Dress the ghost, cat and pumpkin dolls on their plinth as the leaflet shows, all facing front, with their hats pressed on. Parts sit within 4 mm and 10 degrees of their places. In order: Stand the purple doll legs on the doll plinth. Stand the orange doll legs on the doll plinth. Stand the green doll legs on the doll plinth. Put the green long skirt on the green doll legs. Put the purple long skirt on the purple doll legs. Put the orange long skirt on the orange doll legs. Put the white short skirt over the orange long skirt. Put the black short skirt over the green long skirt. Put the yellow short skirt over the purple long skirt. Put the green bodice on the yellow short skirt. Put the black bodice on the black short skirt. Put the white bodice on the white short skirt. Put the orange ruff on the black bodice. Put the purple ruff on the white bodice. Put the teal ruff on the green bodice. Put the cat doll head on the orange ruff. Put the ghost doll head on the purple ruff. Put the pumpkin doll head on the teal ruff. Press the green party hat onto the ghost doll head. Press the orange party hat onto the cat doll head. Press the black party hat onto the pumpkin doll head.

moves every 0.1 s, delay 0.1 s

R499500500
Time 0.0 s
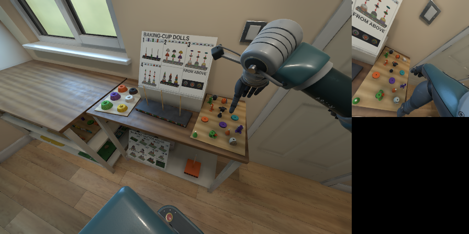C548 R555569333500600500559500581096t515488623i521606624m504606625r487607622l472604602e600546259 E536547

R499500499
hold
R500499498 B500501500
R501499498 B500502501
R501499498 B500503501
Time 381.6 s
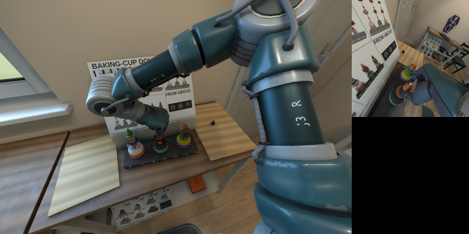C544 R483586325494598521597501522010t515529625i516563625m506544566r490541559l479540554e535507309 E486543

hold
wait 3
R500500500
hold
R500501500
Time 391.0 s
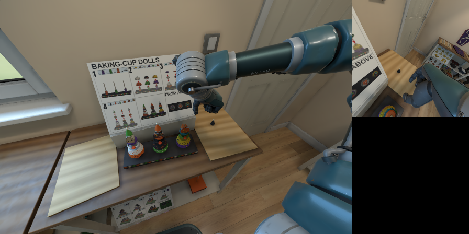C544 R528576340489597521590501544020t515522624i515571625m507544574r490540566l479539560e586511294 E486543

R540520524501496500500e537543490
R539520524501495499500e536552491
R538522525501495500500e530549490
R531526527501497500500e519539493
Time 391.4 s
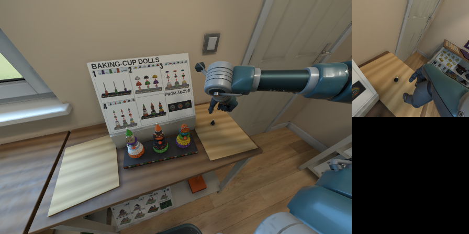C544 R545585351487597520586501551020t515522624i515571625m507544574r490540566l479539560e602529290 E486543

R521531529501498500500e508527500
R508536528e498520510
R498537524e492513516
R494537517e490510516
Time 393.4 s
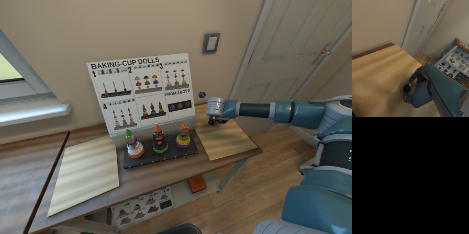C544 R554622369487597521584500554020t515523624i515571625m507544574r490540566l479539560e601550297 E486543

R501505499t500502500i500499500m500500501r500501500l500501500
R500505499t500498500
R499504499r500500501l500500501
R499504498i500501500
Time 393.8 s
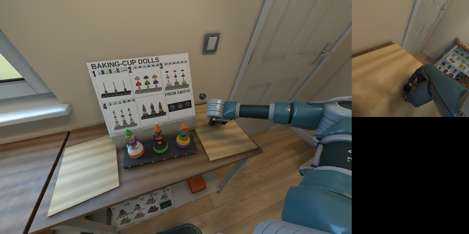C544 R554624369487597521584500554017t515524624i515570625m507543574r490541566l479539560e601550297 E486543

hold
hold
R500499499
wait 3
Rt500504500i500496500
hold
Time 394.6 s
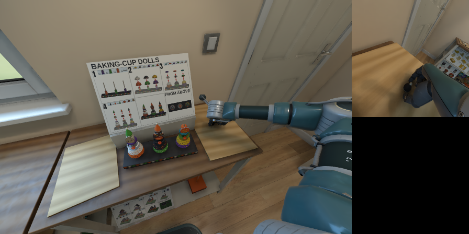C544 R554625369487597521584500554019t515523624i515570625m507544575r490540566l479539560e601551297 E486543

Rt500504500i500496500
Rt500503500i500496500
Rt500503500i500496500
Rt500503500i500496500
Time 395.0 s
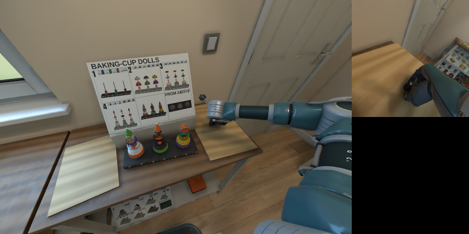C544 R554625369487597521584500554012t515527624i515566625m507544575r490540566l479539560e601551297 E486543

Rt499500500i500499500
Rt500504499i500495499m500500498r500500498l500500498
Rm500500497r500500497l500500497
Rt501506499i501494499m500500497r500500497
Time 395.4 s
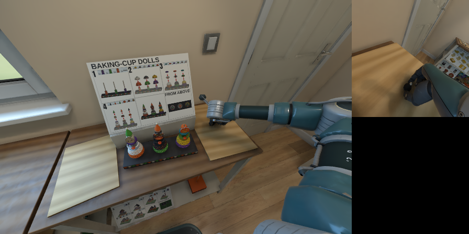C544 R554625369487597521584500554010t515528624i515564625m507544573r490540565l479539559e601551297 E486543

Rm500500497r500500497l501500497
Rm500500497r500500497
Rt500506499m500500497l500501498
hold
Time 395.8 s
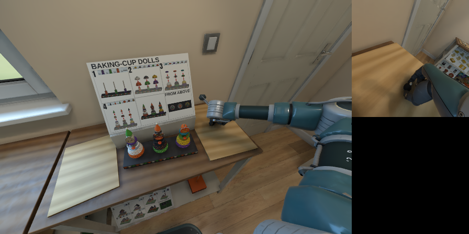C544 R554625369487597521584500554010t515529624i516563626m507544569r490540561l479539555e601551297 E486543

Rm500500497r500501498l500501499
R499497499
R499493499
R499486499
R499479500
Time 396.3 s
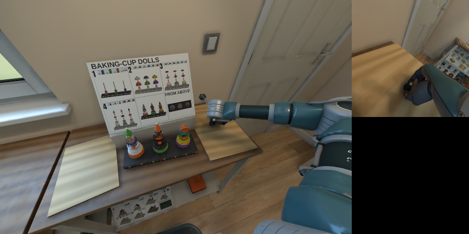C544 R554624369487597521584500554010t515529624i516564626m507544566r490541559l479540554e602550297 E486543

R499470498
R498463494
R497458487500502500500
R495456479500504500500e505487491
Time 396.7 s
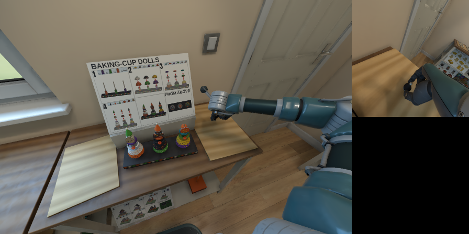C544 R554612368487597521584500554010t515529624i516564626m507544566r490541559l479540554e603548294 E486543

R493455472500504500500
R493454469499505500500
R487459468499506500500
R475467468500508500500
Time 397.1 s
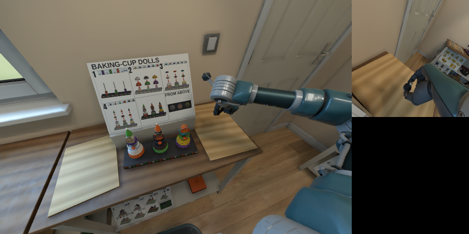C544 R552594358487597522587500549010t515529624i516564626m507544566r490541559l479540554e606543291 E486543

R464475468500509500500e477475518
R458481469499510500500e468464520
R455486471499510500500e460455519
R454491475499509500500e454451516
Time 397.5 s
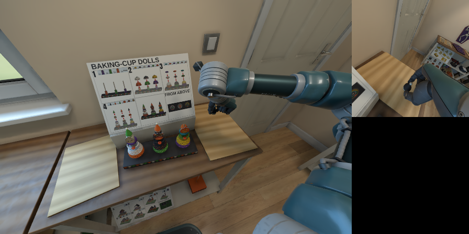C544 R539582344490597523593501538010t515529624i516564626m507544566r490541559l479540554e597532297 E486543

R456496480500508500500e451454512
R460501484500507500500e454468511
R465504488499506500500e461484512
R470506490e469493512
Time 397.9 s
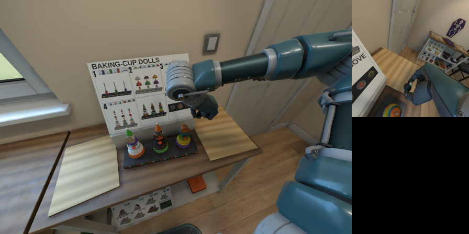C544 R521580336493597525597500526010t515529624i516564626m507544566r490541559l479540554e577514303 E486543

R476506492500501501500
R482507493
R488508494
R494507497
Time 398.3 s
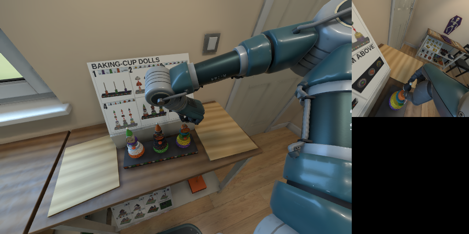C544 R511583333493597524597501523010t515529624i516564626m507544566r490541559l479540554e566512307 E486543

R498504498t501505499r500501499
hold
hold
R499500499
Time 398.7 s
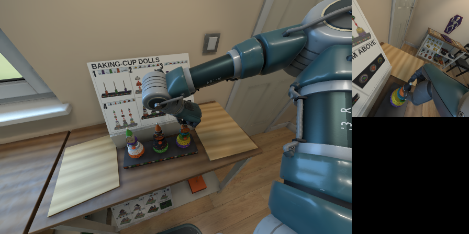C544 R510585332493597524597501523010t515529624i516564626m507544566r490542559l479540554e564512308 E486543

hold
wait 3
R499500499500501500500
hold
R499501498
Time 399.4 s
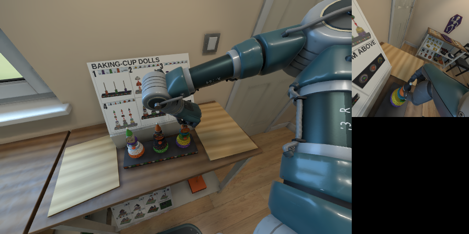C544 R510585332493597524597501522010t515529624i516564626m507544566r490542559l479540554e564512308 E486543

hold
R499501498
hold
hold
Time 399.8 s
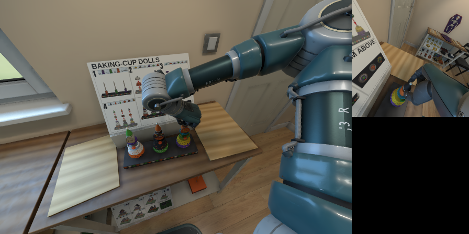C544 R509586332493597524597501522010t515529624i516564626m507544566r490542559l479540554e563513308 E486543

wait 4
R500500499
R500501499
R500502498
R499503498
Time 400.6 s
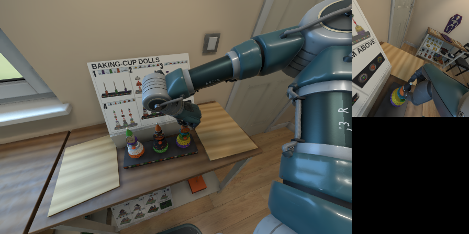C544 R510586332493597524597501522010t516529624i516563626m507544566r490542559l479540554e564513308 E486543

R499503498
R500503499
R500502499t501507498i500494498
R499502498
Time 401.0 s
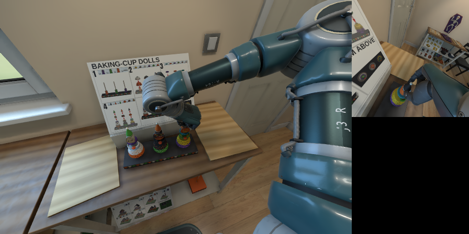C544 R510587332493597524597501522009t516529624i516562626m507544566r490542559l479540554e563513309 E486543

hold
hold
R500500499
hold
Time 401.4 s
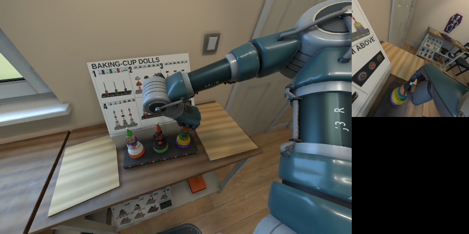C544 R510588332493597524597501522008t516530624i515562625m507544566r490542559l479540554e563514309 E486543

hold
hold
Rt500506499
hold
hold
